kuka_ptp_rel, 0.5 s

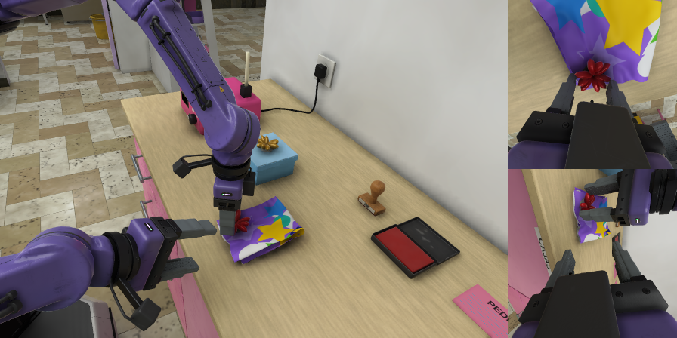R joints 72 30 85 91 51 18 106, 592 61 87, 48 74 -47, 25 40 88, 65. L joints 113 9 22 70 -16 -57 52, 600 190 32, 0 0 -100, 24 -97 0, 53. Torso joints 790. Camera 759 -252 517, -20 77 -60, 95 30 7

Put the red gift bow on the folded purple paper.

L: PTP_REL {A1 -0.31, A2 -0.01, A3 -0.11, A4 -0.11, A5 -0.08, A6 0.29, A7 -0.17}
